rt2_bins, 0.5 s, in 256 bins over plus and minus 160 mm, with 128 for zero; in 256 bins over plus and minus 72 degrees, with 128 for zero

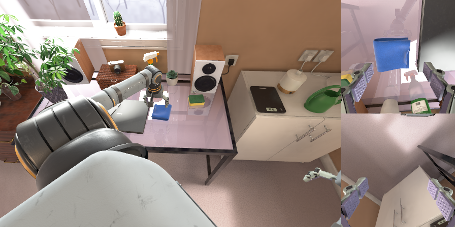R 532 -216 1015, 0 0 -100, 0 100 0, 106. L 420 510 905, 7 7 -100, -63 78 1, 93. Camera 103 56 1592, 39 43 -82, 73 -68 0

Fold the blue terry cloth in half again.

0 128 128 128 128 128 128 0 129 116 134 128 128 128 16
